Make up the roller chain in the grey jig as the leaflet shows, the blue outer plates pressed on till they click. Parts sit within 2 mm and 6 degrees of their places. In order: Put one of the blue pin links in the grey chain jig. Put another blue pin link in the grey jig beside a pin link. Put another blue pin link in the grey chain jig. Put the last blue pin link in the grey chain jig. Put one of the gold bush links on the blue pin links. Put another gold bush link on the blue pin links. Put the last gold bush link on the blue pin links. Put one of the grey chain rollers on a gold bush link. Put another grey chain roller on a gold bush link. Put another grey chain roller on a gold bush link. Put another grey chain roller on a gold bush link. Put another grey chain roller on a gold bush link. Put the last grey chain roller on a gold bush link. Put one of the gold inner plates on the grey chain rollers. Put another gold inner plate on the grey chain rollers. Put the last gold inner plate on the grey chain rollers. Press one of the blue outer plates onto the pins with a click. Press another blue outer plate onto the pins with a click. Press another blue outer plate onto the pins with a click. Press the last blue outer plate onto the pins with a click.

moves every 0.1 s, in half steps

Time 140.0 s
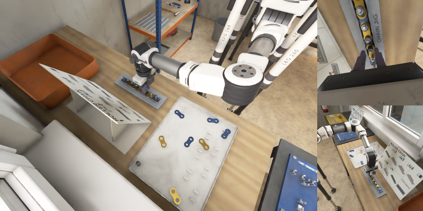C559 R485650367500600500558500581027e553571312

R527454442505486507500
R538464412506480510505
R544482399506478510500
R546496396507478513500
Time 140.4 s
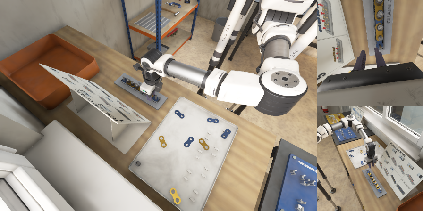C559 R493644349493600504546500589027e571567303

R547502394507476513500
R544500392505476512505
R536500390505476512497
R526500387504476513500
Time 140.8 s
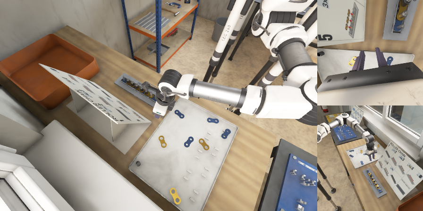C559 R501644327483598506530499595032e594569297

R517500383503476513500
R502498382502478514500
R485500385502478514500
R469500388502476514500
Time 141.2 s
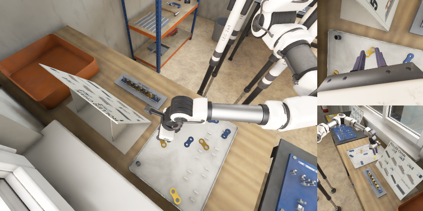C559 R500644303472596505514499599029e605572296

R455500390502476514500
R444502398500476513500
R435510407500476513500
R441518430498480513500
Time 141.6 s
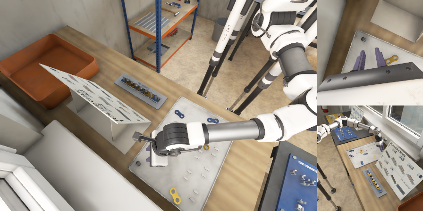C559 R489645282463593500497499600029e600577296

R459526461500486509500
R476524486499492506500
R487516498
hold
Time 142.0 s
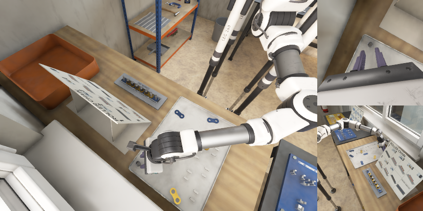C559 R484649278460591498492499600029e595581297

hold
hold
R500500500
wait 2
R520500514500500496505
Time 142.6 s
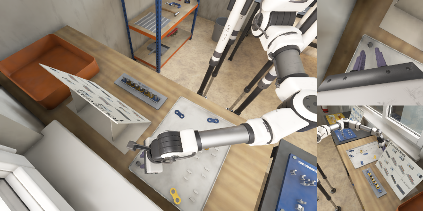C559 R484649279460592498492499600029e595581297

R542500532500502491500
R569500551501504485500
R585502566501506480500
R595502573500506478505e555476499
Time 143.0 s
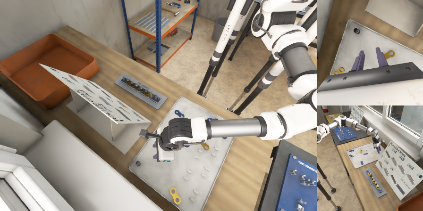C559 R499649290470595499495500600034e604576296

R599502575501506476497e554474500
R599502575503506477500
R599502575503508477500
R599502575501508476507
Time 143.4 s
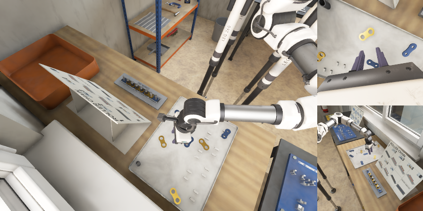C559 R520649305485599500500500600031e615571296

R601502576501506476500
R601502576501506476500
R600500573501506476500
R600500573499506475500
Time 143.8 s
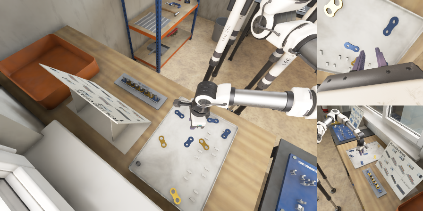C559 R541649320502600500504500600031e622564298

R599500575498506477500
R597500574498506477500
R593500568500506478500
R570500551500504482500
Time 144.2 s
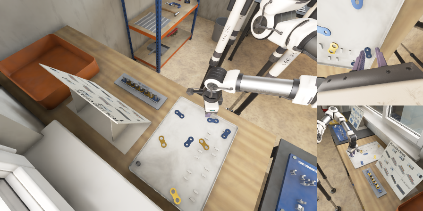C559 R560649335517599498509500600031e626558299

R545500534499502488500
R522500518501502494500
R512500508
hold
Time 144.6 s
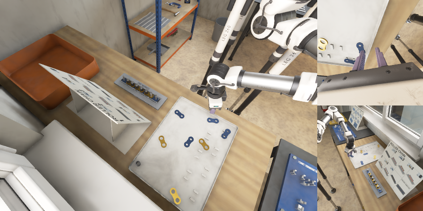C559 R565649338520598498510500600031e626557300

hold
R500500500
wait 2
R480500486500498504503
R457500469500496509500e497514496
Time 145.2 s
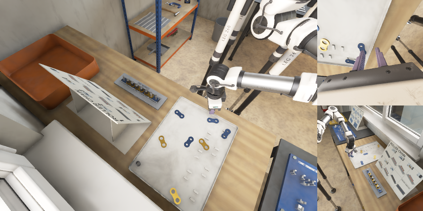C559 R562649336519598499508500600031e626557300

R431500449502496514500
R413500438502494519500
R404500429500492522495
R400500427500492522500
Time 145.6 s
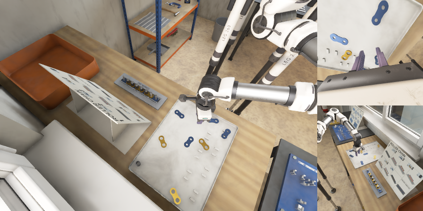C559 R544649323506600500504500600034e623561298

R399500426501494525500
R399500426501494525505
R401500425499492524500
R401498425499492524500
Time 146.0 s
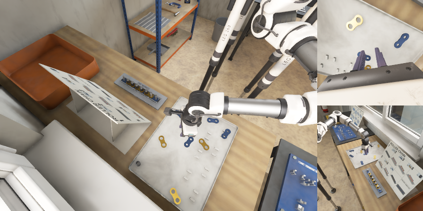C559 R524649308490599501499499600029e617567297

R399498426499492524500
R399498426497492523500
R401500425497492523500
R401498425497492523500
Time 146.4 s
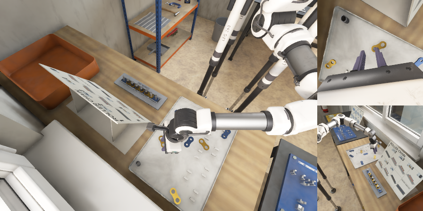C559 R503649293474597499493499600029e608573296

R402498428497494523500
R407498432497494523500
R428498448497494519500
R455498466498496513500
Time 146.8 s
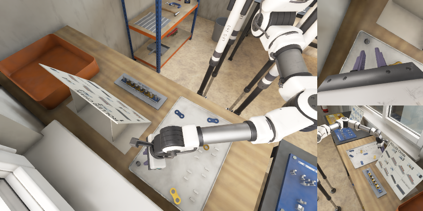C559 R486649281462592496489499599029e598579296

R476498481
R488498492
hold
hold
hold
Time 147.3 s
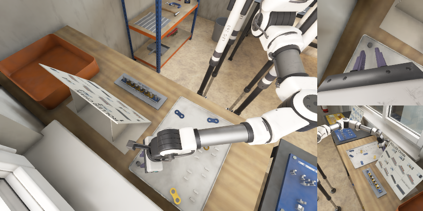C559 R484649279460592496489499599029e595580297

hold
hold
R494512499
R487522498
R483532498
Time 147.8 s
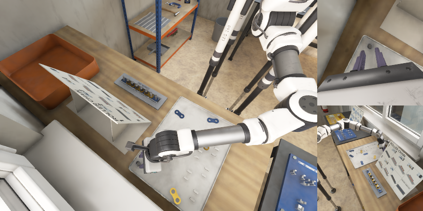C559 R482652279460592496489499599029e594581297

R483534498499498502500
R487534500
R489526499
R492516498
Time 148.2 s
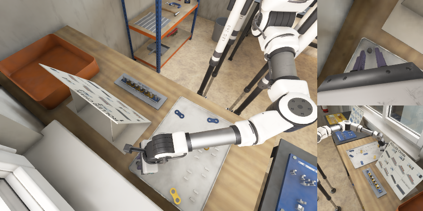C559 R480658278459591495488500599029e590585298

R496508500
hold
hold
R500500500500500500471
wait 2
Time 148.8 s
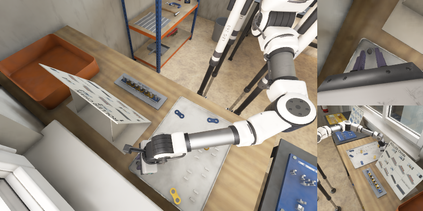C559 R479658279459591495488500599029e590586298

hold
hold
hold
hold
hold
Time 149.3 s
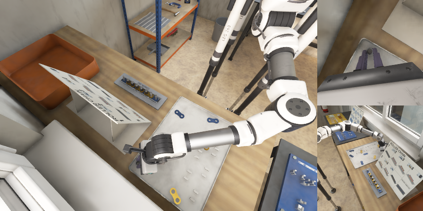C559 R479658279459591495488500599018e590586298

R509482500
R519462503500502500500
R533438515499506502500
R545430530499512502500e561470491
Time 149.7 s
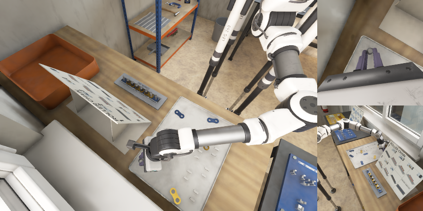C559 R484649281458591496491500600018e595582297

R556446553501518503500
R556470576500524504500
R549490594500526504500
R540498603502528505500
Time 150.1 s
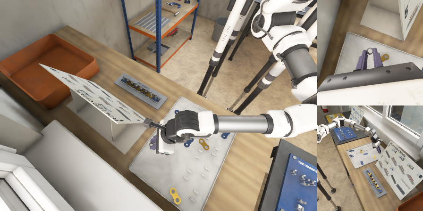C559 R495643297455589502507501600018e609579296

R527502610503528504500
R517502612503528504500
R507502614502526505500
R499500612502526505500
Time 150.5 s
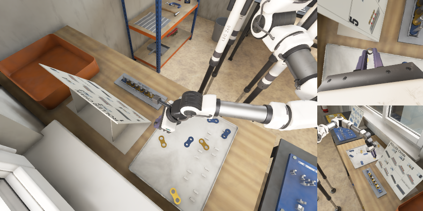C559 R498644320454588512526500597018e614580296

R491500614502526505500
R486500612502528505500
R481500612504528505500
R480500609504526505500
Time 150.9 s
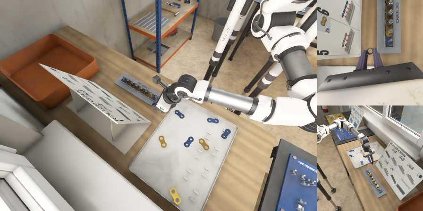C559 R495643343454586523544500590018e607582296

R481502607504524505500
R483504599502524505500
R487506574503518504500
R493508544501512503500
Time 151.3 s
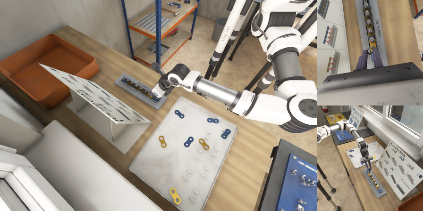C559 R493644360455584531556500583018e597585297

R496506521
hold
R501502503
hold
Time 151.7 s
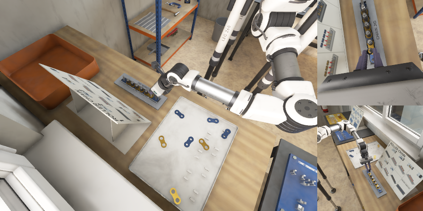C559 R492645362456584531558500582018e595586297

R500500500
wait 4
R500502500
R499506502502502501500
R498510504
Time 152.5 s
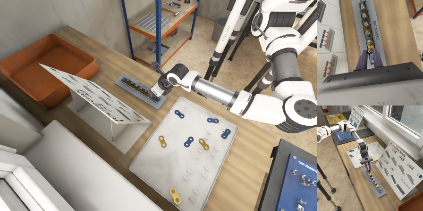C559 R492646362455584532558500581018e595586297

R502510501
R503510499
R504508497
R501506498
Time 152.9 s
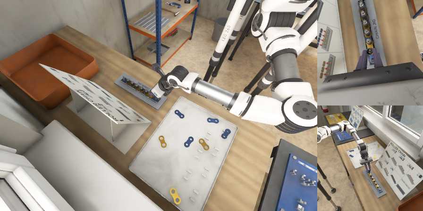C559 R493648362456584532558500581018e596587297

R497504501
R495502502
R494502504
R496502503496500495500
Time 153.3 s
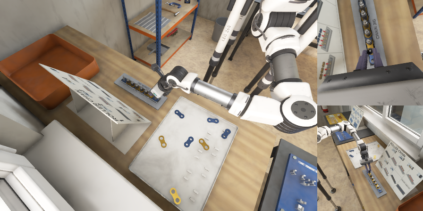C559 R492648363456584532558500581018e595588298

R496502503489500486500
R496504503487500482500
R499506502488500483500
R499510502494500490500
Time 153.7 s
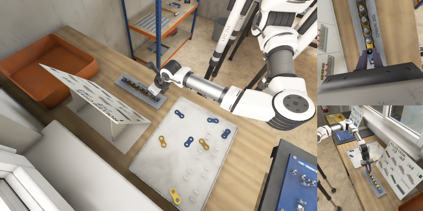C559 R492649363466591525558500581018e587582298

R500514500
R500514500
R500512500
R500512500
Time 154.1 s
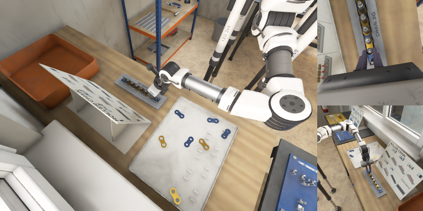C559 R492652363467591524558500581018e585583299

R500512500
R500510500
R500506500
R500504500
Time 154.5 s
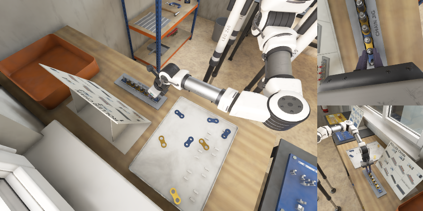C559 R492654363466591525558500581018e585584299

hold
hold
R500502500498500499515
R500502500498500499510
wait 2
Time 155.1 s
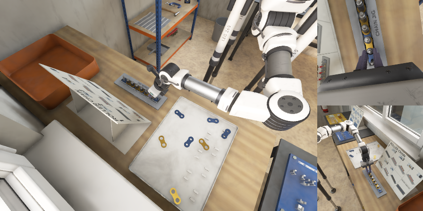C559 R492654363467591524558500581018e585584299

hold
hold
R500488500
R501470498
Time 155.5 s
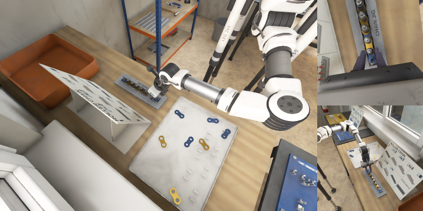C559 R492653363467591524558500581028e585584299

R507456481499504497500
R518450455496512494500
R527456429492520489508
R536476411489526486500
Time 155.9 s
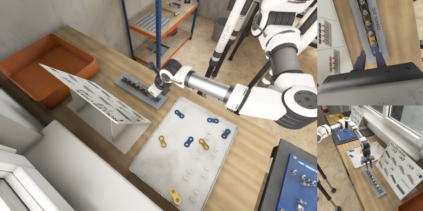C559 R495644355472593523564500576028e589576297

R538494403488528485500e532476494
R538502398485528486500e531484496
R536502397484528487500
R533500396484528487500
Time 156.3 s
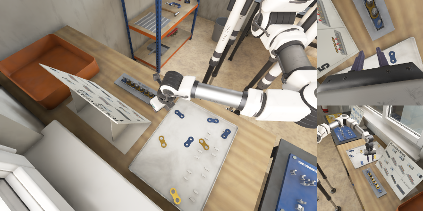C559 R503643334486597518579500562036e596572296

R529502394484528487500
R520502394483528489500
R508506396482528491500
R492514406482528491500
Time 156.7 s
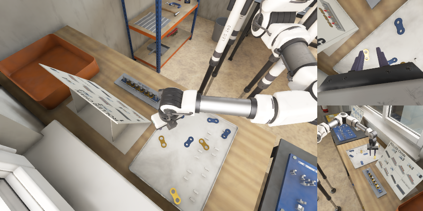C559 R507644312496600509589500545036e597568296

R486522430484522492500
R491528464488514496500
R496524489492508498500
R499514497
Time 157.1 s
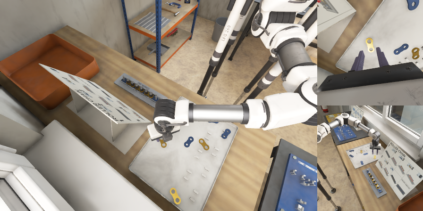C559 R505649302500600501594500534036e593569297

R500506500498502499500
hold
hold
hold
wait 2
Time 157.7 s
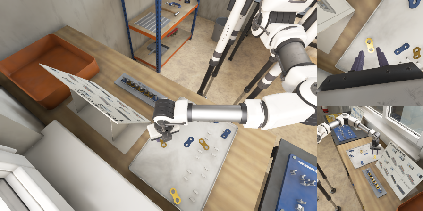C559 R505650302500600500594500533036e592569297

R500514500
R500526500
R499538502
R500542500
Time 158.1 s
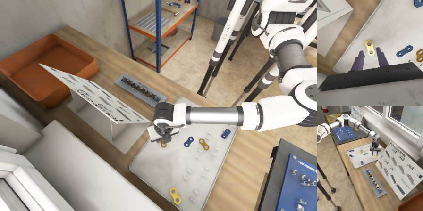C559 R505655303500600500594500533036e592571297

R500540500
R500530500
R502518501
R500510500
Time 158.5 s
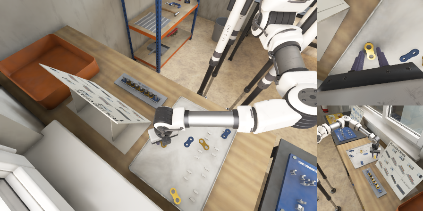C559 R505661303500600500594500533036e591575297

R500504500
hold
R500500500501500503464
hold
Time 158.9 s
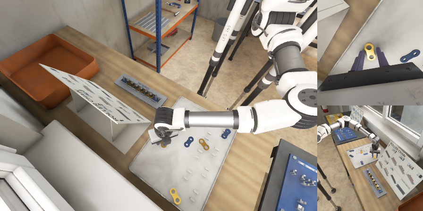C559 R505661303499600500594501533036e591575297

R500500500500500500500
R500500500
hold
hold
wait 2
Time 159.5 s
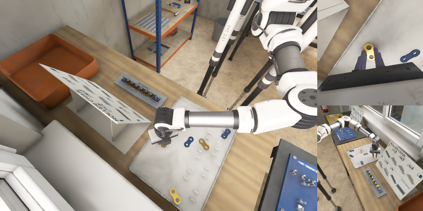C559 R505661302500600500594500533023e591575297

R502478501
R504454506
R510428521500498500500
R518416540501492498500
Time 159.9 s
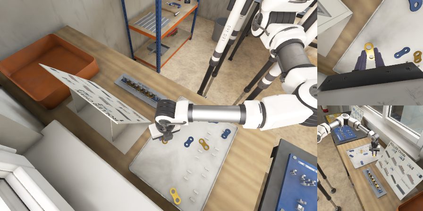C559 R506651305500600500594500534023e593570297

R529434566502486496500
R537462591503482495500
R524488607503482495500
R504496612503482495500
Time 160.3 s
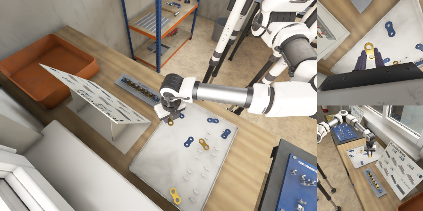C559 R512643324502600501589497545023e595563297

R477500612505482496500
R455500605505480496500
R438500596504480497500
R430500590504480497500e400520530
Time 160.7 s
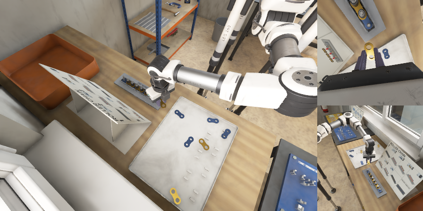C559 R503643345505600504582494557023e579564300

R423500586504482497500
R418500582504482497500
R415500578504480497500
R415500578504480497500
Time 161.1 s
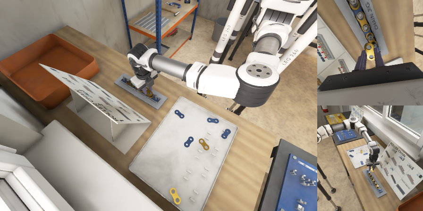C559 R486643362508599507573490568023e559567309

R417500579504482497500
R416502581503482499500
R418506577503482499500
R425510572503482499500
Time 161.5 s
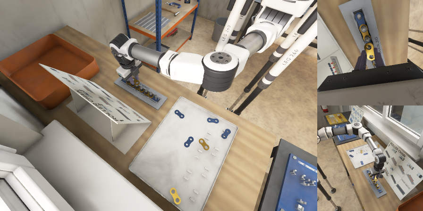C559 R469644378509599510563487577023e541570323

R447516552503486499500
R469520529502492501500
R486514511502496501500
R494506504
